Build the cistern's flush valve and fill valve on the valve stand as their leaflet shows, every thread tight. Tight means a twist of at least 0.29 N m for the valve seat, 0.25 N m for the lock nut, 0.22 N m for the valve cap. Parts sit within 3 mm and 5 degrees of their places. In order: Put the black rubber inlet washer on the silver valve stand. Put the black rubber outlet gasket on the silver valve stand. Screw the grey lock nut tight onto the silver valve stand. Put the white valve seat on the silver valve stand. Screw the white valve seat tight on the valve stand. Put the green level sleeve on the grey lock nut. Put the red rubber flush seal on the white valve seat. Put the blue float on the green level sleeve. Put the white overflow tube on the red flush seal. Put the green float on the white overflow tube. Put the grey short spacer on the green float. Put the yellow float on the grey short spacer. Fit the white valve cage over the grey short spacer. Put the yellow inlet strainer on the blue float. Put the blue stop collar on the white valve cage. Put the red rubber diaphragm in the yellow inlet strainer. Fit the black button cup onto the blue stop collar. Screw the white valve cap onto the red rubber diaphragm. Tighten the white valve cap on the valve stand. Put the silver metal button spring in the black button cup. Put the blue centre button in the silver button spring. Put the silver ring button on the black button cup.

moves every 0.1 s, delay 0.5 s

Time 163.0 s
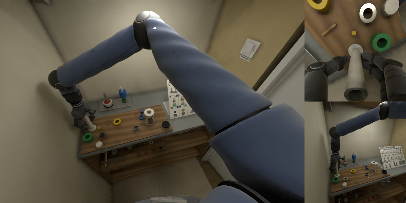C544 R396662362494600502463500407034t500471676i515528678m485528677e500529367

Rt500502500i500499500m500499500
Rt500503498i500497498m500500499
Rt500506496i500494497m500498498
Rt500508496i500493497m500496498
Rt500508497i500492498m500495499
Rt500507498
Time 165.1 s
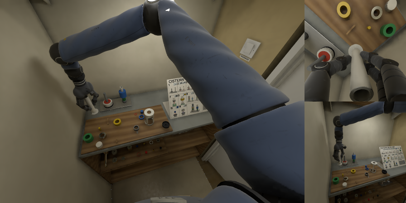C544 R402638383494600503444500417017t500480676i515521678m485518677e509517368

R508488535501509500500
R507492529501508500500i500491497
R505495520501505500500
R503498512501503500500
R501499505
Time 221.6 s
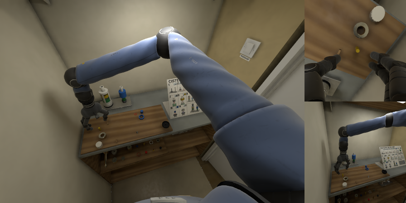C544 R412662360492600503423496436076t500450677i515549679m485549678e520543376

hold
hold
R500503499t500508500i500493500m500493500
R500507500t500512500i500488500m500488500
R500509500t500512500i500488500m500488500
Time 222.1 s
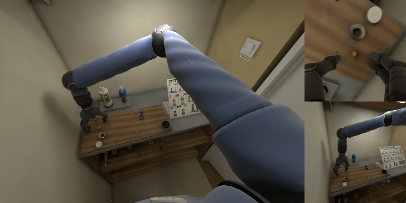C544 R411664358493600503422497437076t500450677i515549679m485549678e516540375

R500509500500501500500t500512500i500487500m500487500
R500509500t500512500i500487500m500487500
R500508499t500512500i500487500m500487500
R500504499t500502499i500497499m500497499
Rt500507498i500494498m500494498
Rt500502499i500498499m500498499
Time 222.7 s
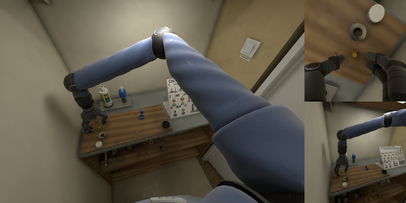C544 R411667359494600502422496437053t500462677i515538679m485537679e516542375

Rt500507499i500494499m500494499
Rt500509497i500492498m500492498
Rt500511497i500491498m500491498
Rt500497502i500502501m500502501
R499500499t500496503i500502502m500502502
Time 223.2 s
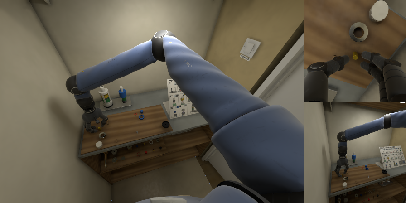C544 R411670359494600502422496438027t500475676i515525677m485524677e516545375

R498500499t500499503i500500502m500500502
Ri500497501
Rt500504500i500496500m500496500
Rt500505500i500495500m500495500
Rt500505500i500495500
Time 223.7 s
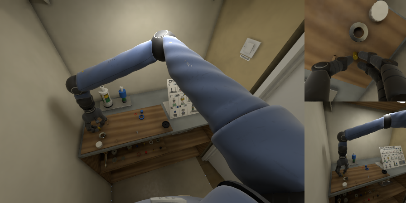C544 R411670359493600502422496438014t500481675i515519677m485518677e516545375

Rt500504500i500495500m500496500
Rt500499500i500500499m500495500
Rt500499500
Rm500495500
Rt500504499i500498500m500500499
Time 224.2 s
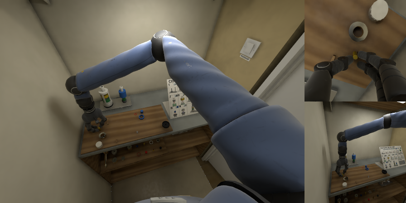C544 R411670359493600502422496438007t500485676i515515678m485514678e515545375

Rt500505498i500496499m500500499
hold
Ri500495499
hold
hold
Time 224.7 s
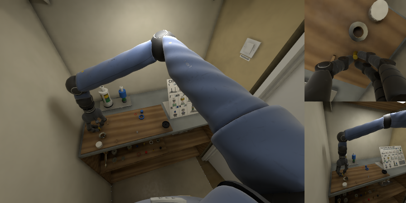C544 R411670359493600502422496438004t500485677i515515678m485508678e515545375

R500496499
R500492499
R502486503
R505481509
R509477519499501500500
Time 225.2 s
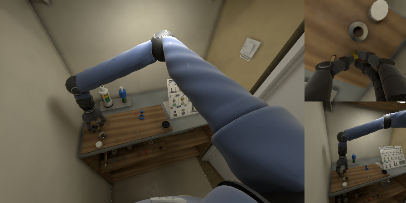C544 R411670359493600502422496438002t500487676i515514678m485509677e515545375

R512474529e520483504
R515472536499501500500e522482504
R516472538499501500500e524483504
R517472540499501501500e523484503
R518472542499502500500
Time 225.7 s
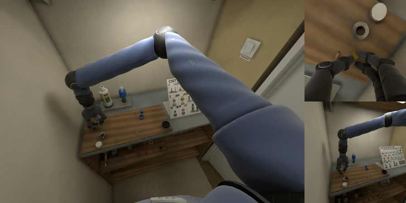C544 R412664362493600502422496438002t500487676i515514678m485509677e517542375

R519472542499502500500
R519474541
R520474542499501500500
R519474542499502500500
R517475543t500502500i500494498e510489499
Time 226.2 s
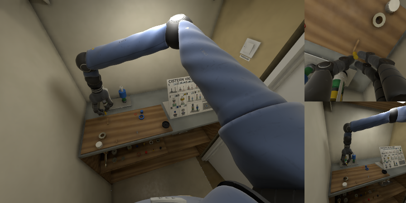C544 R421650382492600500421494439002t500487676i515514678m485509677e530532377

R517475543500501500500e506487498
R516476541500501500500e503490498
R515479539499502500500e498484495
R513484533e494482494
R510487526e494486495
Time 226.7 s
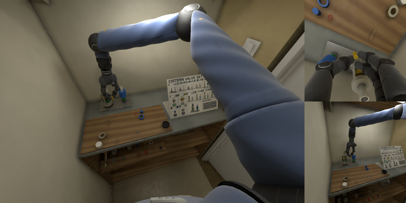C544 R432637405492600498419492442002t500487676i515514678m485509677e540525378

R507493516e496498499
R504497508e497503500
R502500503e498503500
hold
hold
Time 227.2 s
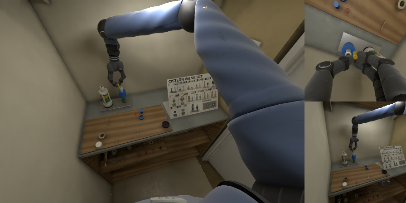C544 R440626426491600497418491444002t500487677i515513678m485509677e541517375

R499499498500501500500
hold
hold
R499499498501500500500
R499500498504500501500
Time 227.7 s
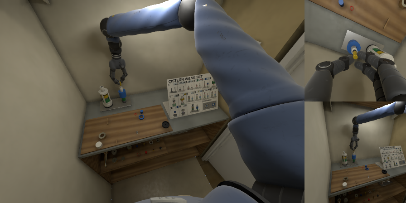C544 R442626429491600497418491444002t500486677i515513678m485509677e541515375

R499501499506500501500
R500503499504500501500
R500503499
R500504499
R499504499
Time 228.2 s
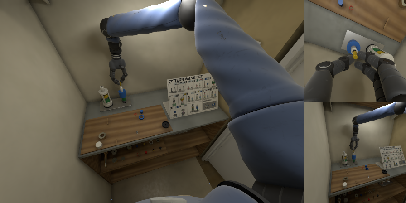C544 R442626429491600498417491444002t500486677i515513678m485509677e542515375

R499504499
R499503498
R500502498
R500503498
R500503499
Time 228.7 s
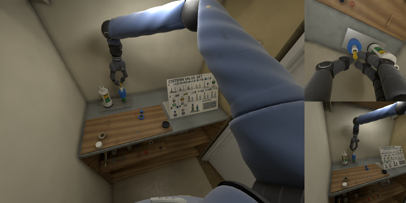C544 R442628430490599503417493444002t500486677i515513678m485509677e544516376

R499504499
R499504499
R499504498
R499502498
hold
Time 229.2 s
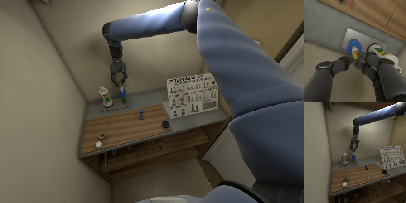C544 R442631429489599503417493444002t500486677i515513678m485509677e545517376

hold
Rt500502499i500497499
Rt500501500i500499500
Rt500499500i500501500m500501500
Rt500498500i500502500m500503500
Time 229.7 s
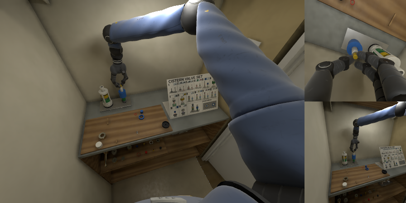C544 R442633429489599503417493444002t500486677i515513678m485509677e545519376

Rt500496500i500503500m500504500
Rt500495500i500504500m500505500
Rt500494500i500505500m500507501
Ri500503500m500507501
hold
Rt500500499
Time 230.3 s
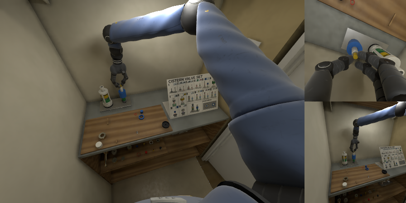C544 R442633429489599503417493444005t500485677i515515679m485510677e545519376

hold
hold
R499498499
R499493499
R499488499
